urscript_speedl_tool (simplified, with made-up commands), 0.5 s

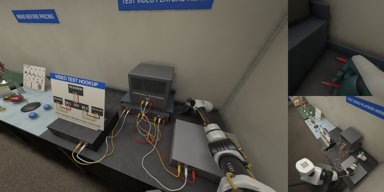R 345 606 606, -46 88 5, 23 7 97, 0, tips 16 35 124, 16 56 125, 7 44 64, -10 41 57, -22 41 51. Base. Head -21 32. Camera 628, 1 58 81, 100 -2 0

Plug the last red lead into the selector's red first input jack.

speedl(in_tool([0.032, -0.021, -0.076, -0.03, 0.02, -0.04]), a=5)
rq_move(255)
set_thumb([-0.002, -0.014, 0.005])
set_index([-0.002, 0.011, 0.004])
set_middle([0.000, 0.003, 0.002])
set_ring([0.000, 0.002, 0.001])
set_little([-0.001, 0.000, 0.002])
set_base([0.000, 0.000, 0.000])
set_head([0.00, 0.00])
